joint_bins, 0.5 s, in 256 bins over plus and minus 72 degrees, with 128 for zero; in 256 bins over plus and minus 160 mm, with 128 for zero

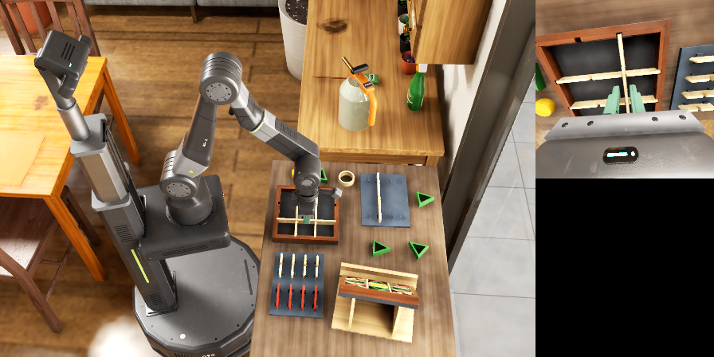R joints 14 30 106 0 45 2, 419 -160 867, -1 0 -100, -28 -96 0, 17. Torso joints 405. Base. Camera 205 -1106 2343, 7 60 -79, 98 -18 -6

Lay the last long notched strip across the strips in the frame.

123 132 113 128 139 164 61 128 128 128 128
